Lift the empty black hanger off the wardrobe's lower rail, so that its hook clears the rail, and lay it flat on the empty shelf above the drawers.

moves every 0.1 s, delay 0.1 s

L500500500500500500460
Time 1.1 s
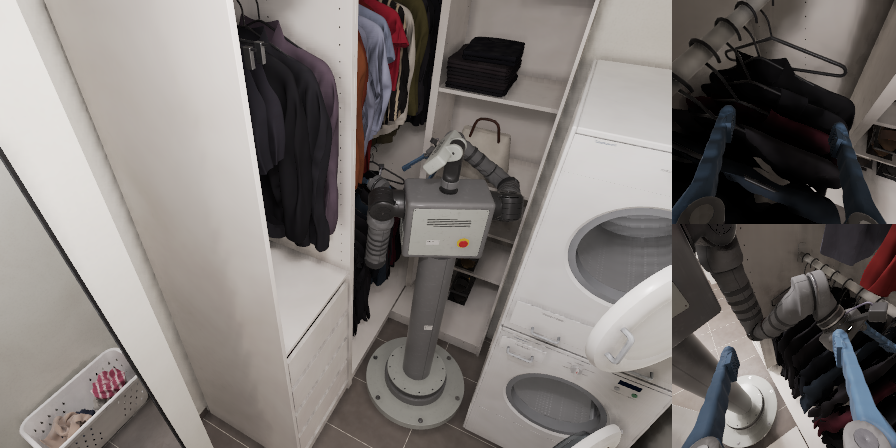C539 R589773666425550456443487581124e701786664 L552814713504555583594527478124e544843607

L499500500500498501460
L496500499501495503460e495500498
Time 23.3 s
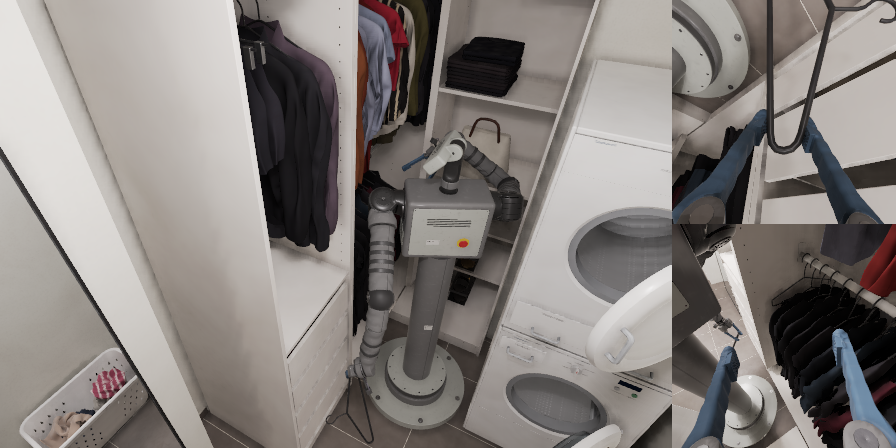C539 R589773666425550456443487581124e701786664 L515944519481590540404492473040e541806515

L443489437485474511500
L446485435486475511500
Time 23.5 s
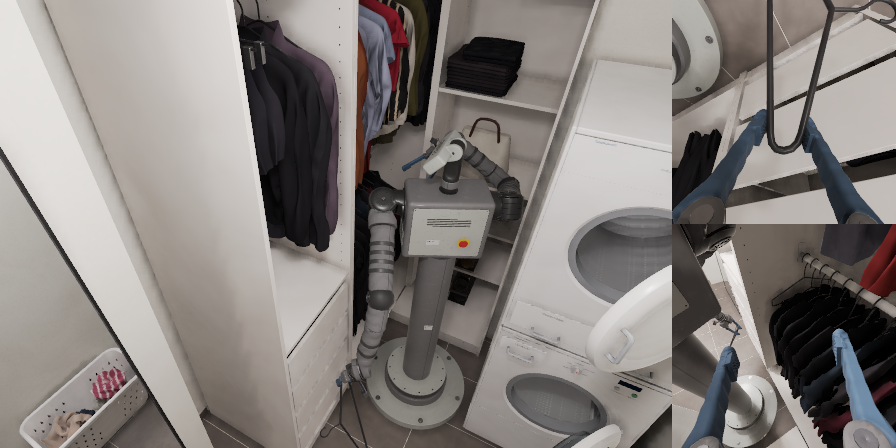C539 R589773666425550456443487581124e701786664 L504943509470591529411484458040e541805515

L449479433486476511500
L452475433486477511500
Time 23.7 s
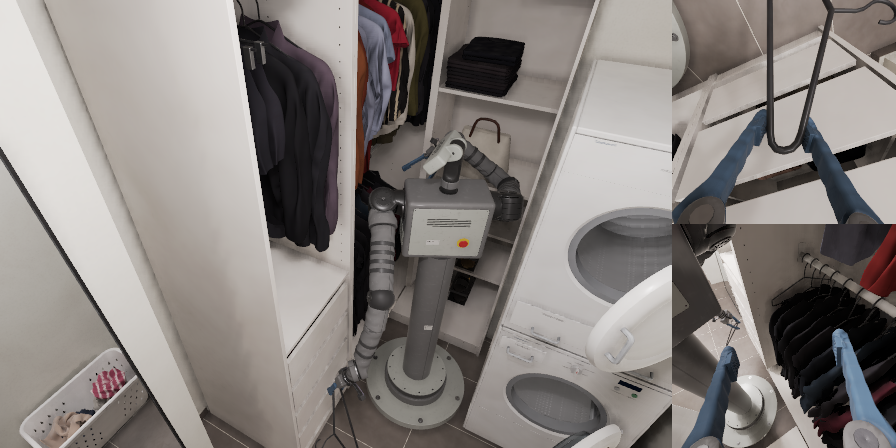C539 R589773666425550456443487581124e701786664 L497941501463591519417477449040e542805515

L455470434486479511500
L458466434486481512500
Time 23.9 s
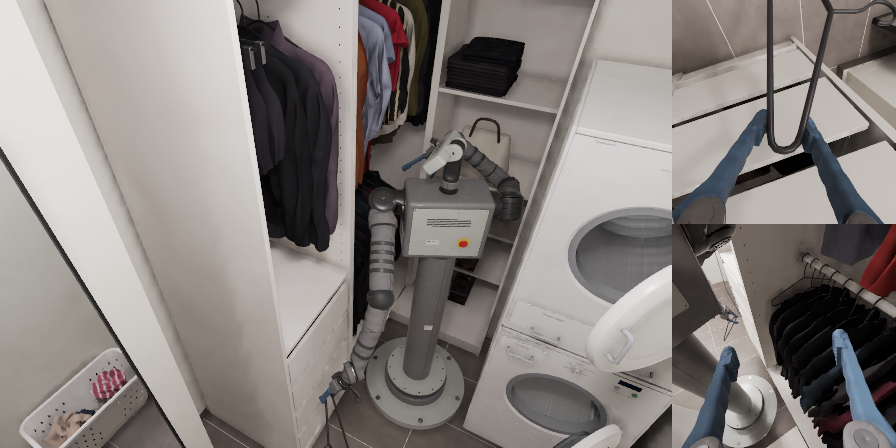C539 R589773666425550456443487581124e701786664 L486937487454589503429466438040e542805514

L459461435486483512500
L462457436487485511500
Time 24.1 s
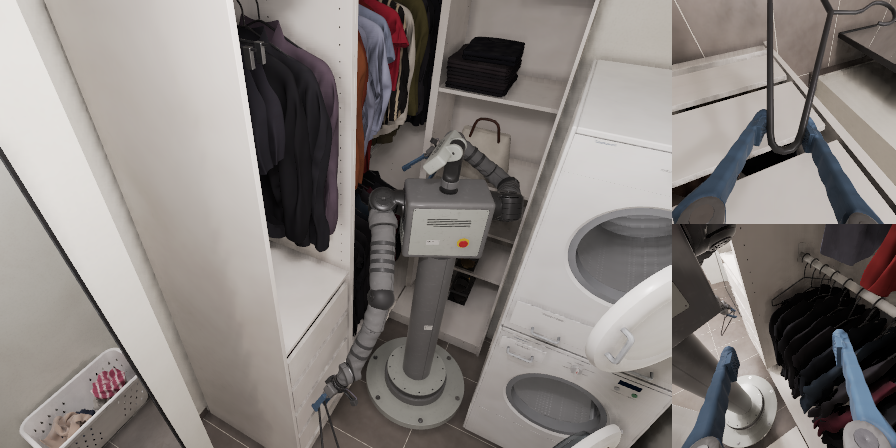C539 R589773666425550456443487581124e701786664 L480933479450587494437459434040e542804514

L462453439487486511500
L463450441487488511500
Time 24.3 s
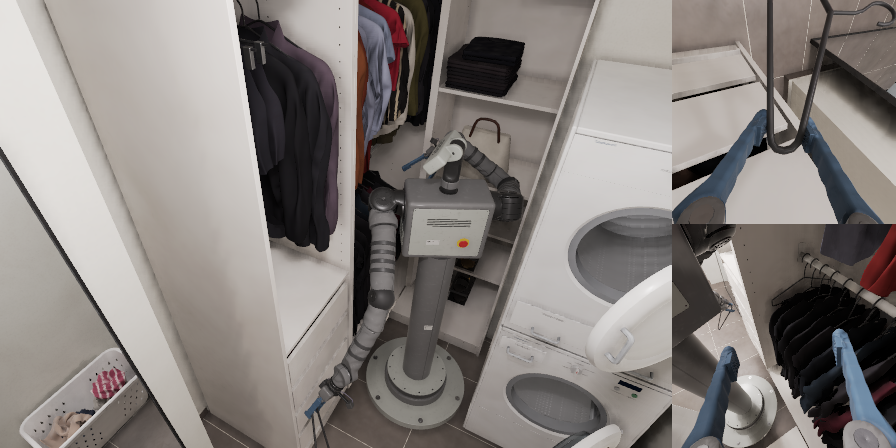C539 R589773666425550456443487581124e701786664 L472924465445581479449448432040e542804514

L464447444487489512500
L465443446487490512500
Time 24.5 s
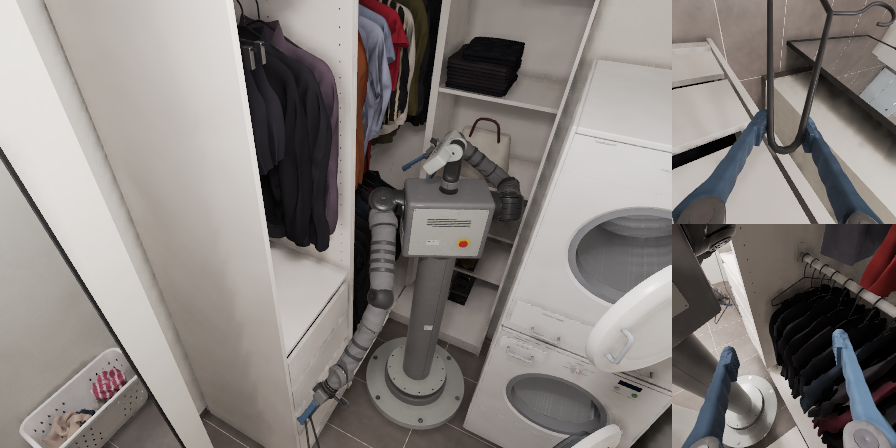C539 R589773666425550456443487581124e701786664 L465916455442576470458440432040e541803513

L467440449487491512500
L468437452487492512500
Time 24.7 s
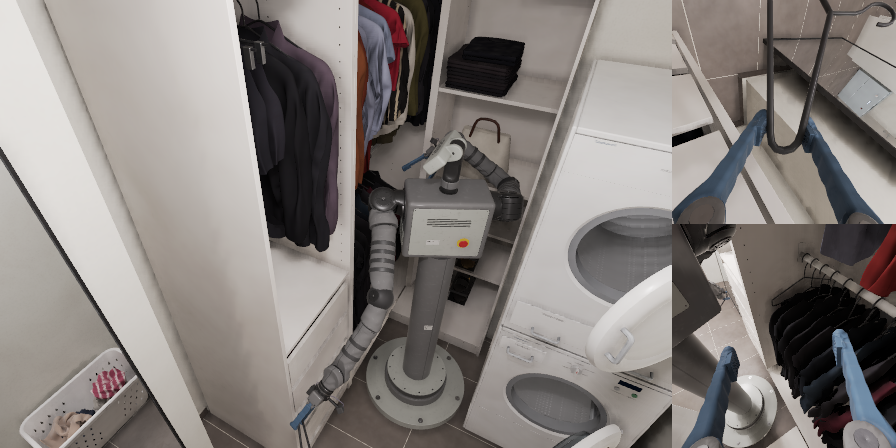C539 R589773666425550456443487581124e701786664 L461909447440571463464435433040e541803513

L470434455486493511500
L471431458486494511500
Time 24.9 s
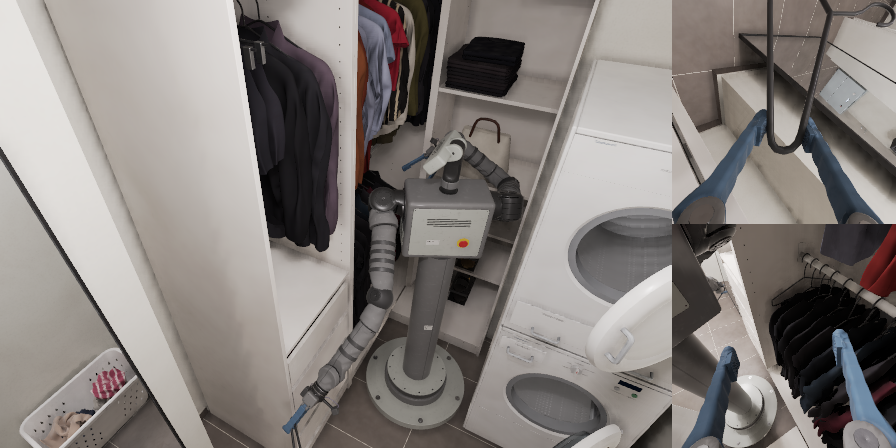C539 R589773666425550456443487581124e701786664 L454896437437562453475426437040e541803513

L473428461486495511500
L475426465486496511500
